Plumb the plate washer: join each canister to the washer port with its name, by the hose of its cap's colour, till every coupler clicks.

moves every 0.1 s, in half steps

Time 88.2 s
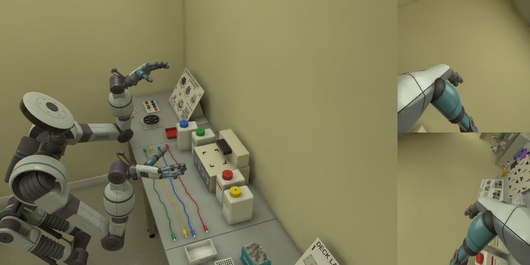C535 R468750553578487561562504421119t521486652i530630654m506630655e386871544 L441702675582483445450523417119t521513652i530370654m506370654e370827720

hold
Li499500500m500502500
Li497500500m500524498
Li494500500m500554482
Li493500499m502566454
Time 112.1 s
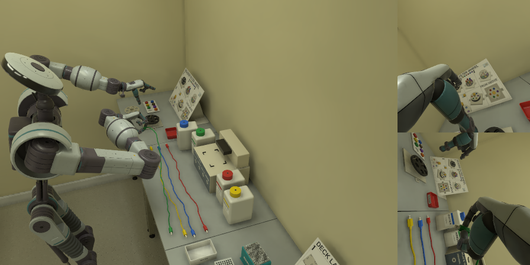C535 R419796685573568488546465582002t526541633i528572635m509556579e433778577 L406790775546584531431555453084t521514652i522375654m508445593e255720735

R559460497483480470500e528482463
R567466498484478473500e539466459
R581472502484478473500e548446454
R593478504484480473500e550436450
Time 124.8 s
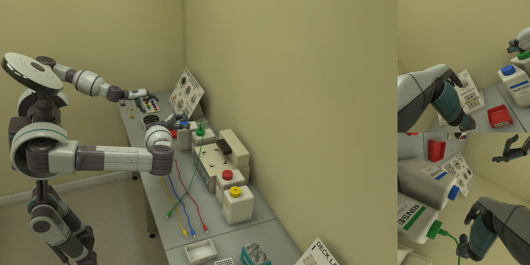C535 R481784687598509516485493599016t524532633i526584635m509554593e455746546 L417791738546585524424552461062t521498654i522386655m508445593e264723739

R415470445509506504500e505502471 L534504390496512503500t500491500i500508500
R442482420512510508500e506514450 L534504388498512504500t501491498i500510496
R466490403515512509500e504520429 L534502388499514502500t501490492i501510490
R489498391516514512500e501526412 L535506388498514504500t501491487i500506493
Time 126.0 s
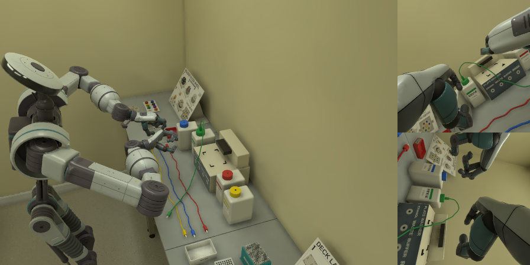C535 R469782625595530499513460591016t524532633i526584635m509554593e450756494 L437795669545589507413546483026t524474634i525411635m508445593e310742744

R510504388518514513500e463500395 L534512390496516503500t500498500i501505500e601534483
R514506390518514513500e459498395 L533514392497516505500t500495500e601534478
R516504390518514513500e453492397 L535514393497516505500i500502500e601534472
R518504389516514512500e447486396 L535516391496518503500t500496500i500501500e599530467
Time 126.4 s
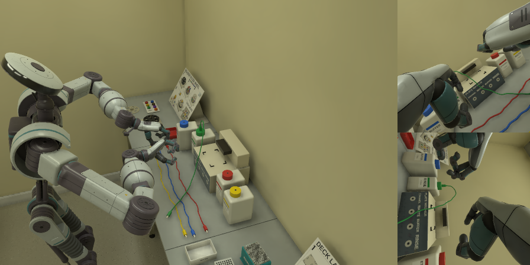C535 R471783602592539496525450583016t524532633i526584635m509554593e441755471 L444798646543590500410543492019t524470633i526415635m508445593e331749739

R520504390518514513500e443482396 L533518392496518503500t500501500i500502500e597528463
R522504391518514513500e437476398 L533518392496518505500t501497498i501506498m500500497e594528460
R522504391518514513500e433472403 L533518392497518505500t500499500i500501500m501500500e592526455
R525504390518514513500e429466407 L535518393497518505500t500497499i500502499m500501500e589524451
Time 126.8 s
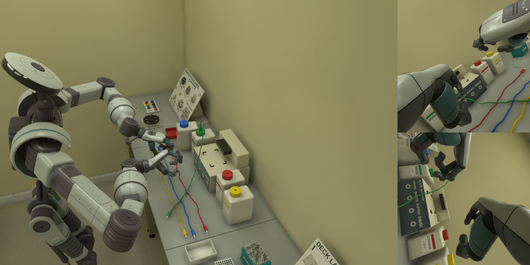C535 R475785579587548493538443573016t524532633i526584635m509554593e428750450 L451802622539592493408540503014t524467632i526419634m508445591e352755731

R527506391518514513500e425462410 L533522392496518505500t500500501i500497501m500500502e586524448
R530506393518512513500e423460415 L532528394496518505500i500498501e580526447
R530504393518512513500e419458423 L530534397496518503500e573528443
R533504392518514513500e418456429 L526546402496518503500e562534443
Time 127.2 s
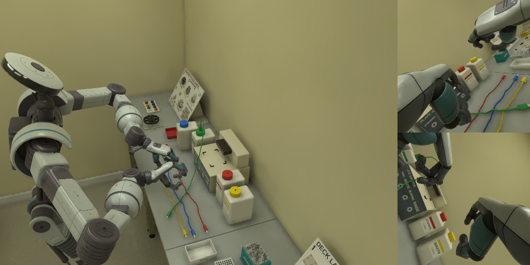C535 R481786556582557492549438561016t524532633i526584635m509554593e412741432 L458808600535593486408537514015t524467633i526417635m508445593e369760719

R533504392518514513500 L518560409496518503500e550540444
R535506393517514515500 L511578419496516503500e535550448
R536504395517512515500 L505590432496514503500e522556453
R538502394518512513500 L499596449496512503500e507558461
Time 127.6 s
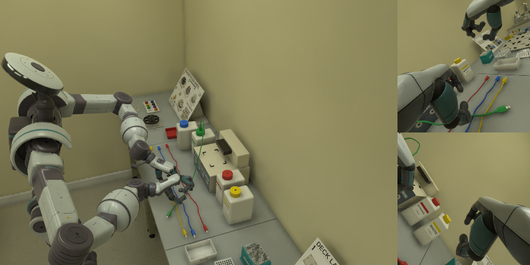C535 R488788533575566493561436547016t524532633i526584635m509554593e395733420 L460823582530593481409534524015t524467633i526417635m508445593e378770707

R538504394518514513500 L494596462497510501500e495556469
R540502395518514513500 L491578476e490546478
R542502396518514513500 L493552486498504499500e492532485
R543506394518512513500 L496528494
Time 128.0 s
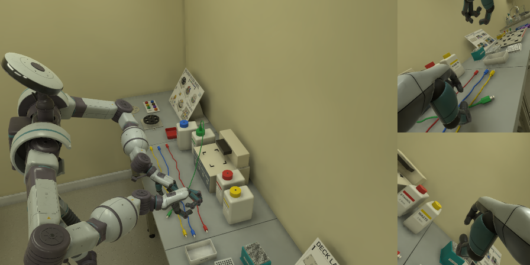C535 R496789511568573496571437532016t524532633i526584635m509554593e381726414 L459838576528593478410534529015t524467633i526417635m508445593e377779702

R543506394518512513500
R543504394518514513500
R542504396518514513500
R542506400516512512500
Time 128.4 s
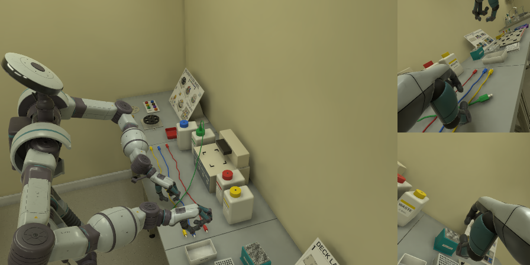C535 R505790489560580500579441517016t524532633i526584635m509554593e373722411 L459840575529593478411534529015t524467633i526417635m508445593e377780702

R539504408515512511500
R529502428514510509500
R520502452508506506500
R510500478504504502500
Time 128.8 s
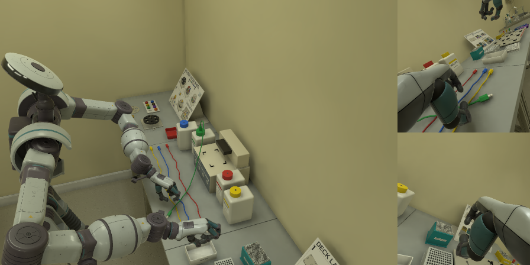C535 R511791474555583504583445507016t524532633i526584635m509554593e370720410 L459840575529593478411534529015t524467633i526417635m508445593e377780702

R503500493
R500500500500500500500
hold
hold
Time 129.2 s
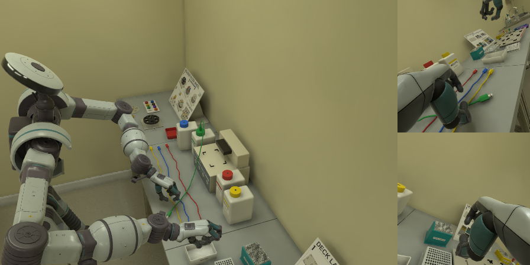C535 R511791473555584505583445506016t524532633i526584635m509554593e370720410 L459840575529593478411534529015t524467633i526417635m508445593e377780702

L500506491503500508500
L497514479507502519500
L496520465510504527500
L496526461512504532500
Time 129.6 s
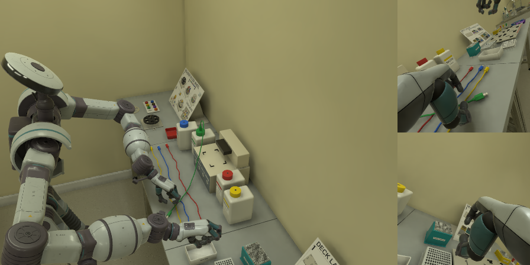C535 R511791473555584504583445506016t524532633i526584635m509554593e370720410 L458842572518597481408523531016t524467633i526417635m508445593e384776698

L495524458513504533500
L494524462514504531500e563458445
L492522474510504522500e543472460
L494522489506502511500e518492480
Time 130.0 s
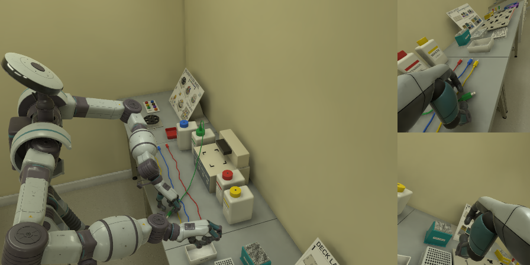C535 R511791473555584505583445506016t524532633i526584635m509554593e369720410 L456848565498599490406501535016t524467633i526417635m508445593e395769688

L492524498e501508494
L492518503e496510500
L496510503
hold
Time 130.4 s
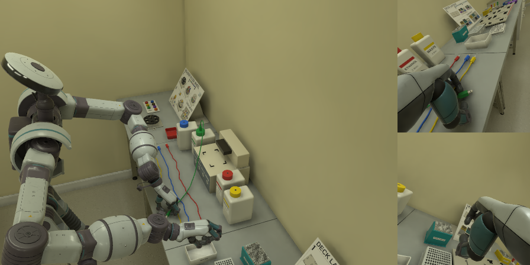C535 R511791473555584505583445506016t524532633i526584635m509554593e370720410 L454852565496599490406499535016t524467633i526417635m508445593e395771687

hold
hold
hold
hold
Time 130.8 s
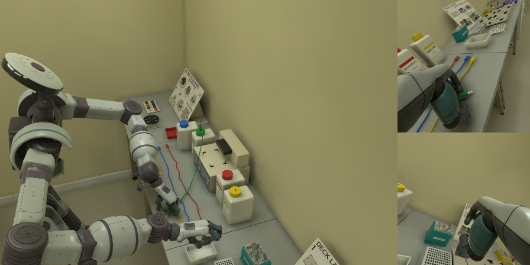C535 R511791473555584505583445506016t524532633i526584635m509554593e370720410 L454852565496599491406499535016t524467633i526417635m508445593e395771687

hold
L500502500
L500504500
L500506500
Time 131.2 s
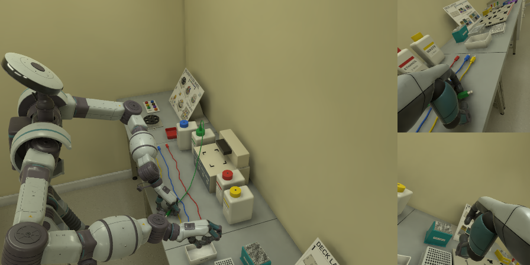C535 R511791473555584505583445506016t524532633i526584635m509554593e370720410 L454852565496599490406499535016t524467633i526417635m508445593e395771687

hold
hold
hold
hold
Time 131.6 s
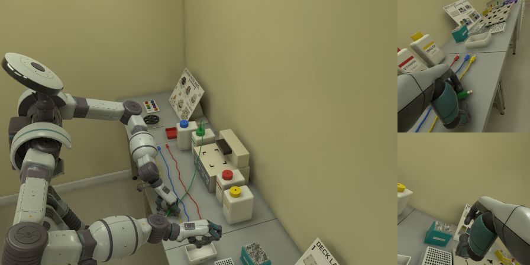C535 R511791473555584505583445506016t524532633i526584635m509554593e370720410 L454853565496599490406499535016t524467633i526417635m508445593e395771687

hold
hold
L500502500
L500504500
L500506500
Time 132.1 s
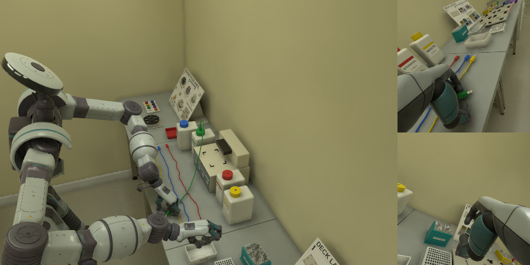C535 R511791473555584505583445506016t524532633i526584635m509554593e370720410 L454853565496599490406500535015t524467633i526417635m508445593e395771687

L499506502
L499506502499500502500i499499500
hold
hold
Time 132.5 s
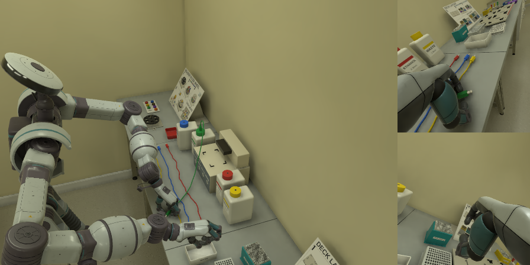C535 R511791473555584505583445506016t524532633i526584635m509554593e370720410 L454853565495599490406499535015t524467633i526417635m508445593e395772687

Lt499501501
hold
Li499499501
Lt500500501i500500501
L504506500t500496501i501504501
L508506497t500496500
L508506497i500505500
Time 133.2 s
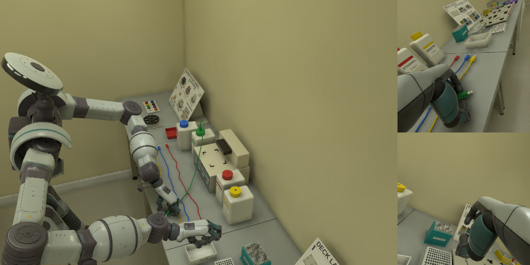C535 R511791473555584505583445506016t524532633i526584635m509554593e370720410 L455853565495599490406499535011t524464633i526420635m508445593e395772686

Lt500498500i500504500
Li500504501
Lt500499501i501504501
Lt500498501i501504501
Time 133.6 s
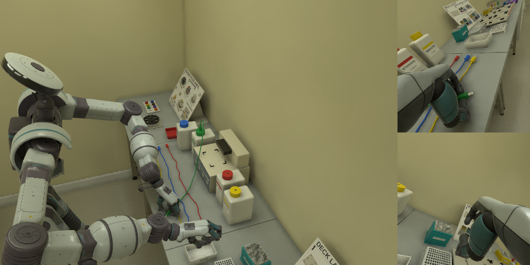C535 R511791473555584505583445506016t524532633i526584635m509554593e370720410 L456853564495599490406499535006t524462633i527425635m508445593e395772686

Lt500497500i500501500
Lt500495498i500505498m500500498
Lt501488495i502511494m500501496
L500504500t502482491i503517490
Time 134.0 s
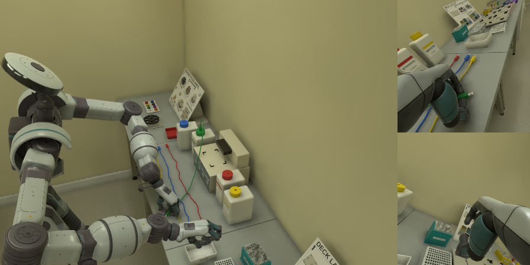C535 R511791473555584505583445506016t524532633i526584635m509554593e370720410 L456853564495599490406499535003t524460632i527427634m508446591e395772686

Lt502483492i503516491m500500496
L500504500t502482492i503517492m500500496
Lm500500496
Lm500500496
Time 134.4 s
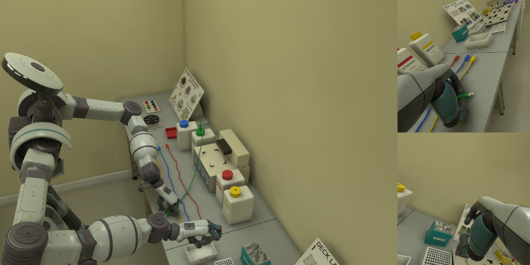C535 R511791473555584505583445506016t524532633i526584635m509554593e370720410 L455853564495599490406499535001t524459632i529428634m509446586e395772686

Lt503482492m500500496
hold
Lm500500496
hold
